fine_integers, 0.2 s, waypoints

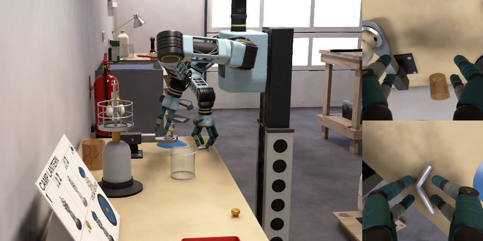R 169 -145 26, 0 0 -100, 82 -57 0, 28, tips 19 -22 131, 19 22 131, -19 22 131, -19 -22 131. L 358 42 151, 34 -3 -94, 10 99 0, 99, tips 19 58 131, 19 -57 131, -19 -57 132, -19 57 131. Base. Camera 369 1998 614, -4 -97 -22, -100 4 0
16902,-14547,2566,27854,14481,-20,2823,1874,-2223,13079,1857,2219,13102,-1857,2201,13078,-1857,-2208,13099,35816,4209,15108,1423,27919,-224,9880,1870,5755,13119,1857,-5745,13119,-1857,-5735,13151,-1857,5749,13113,0,0,0

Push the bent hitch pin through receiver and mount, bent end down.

17055,-14657,2288,28230,13786,73,2878,1876,-2239,13076,1857,2245,13108,-1857,2242,13070,-1857,-2261,13068,35812,4224,15104,1422,27918,-224,9858,1869,5689,13121,1857,-5689,13120,-1857,-5740,13153,-1857,5770,13114,6,-1,1
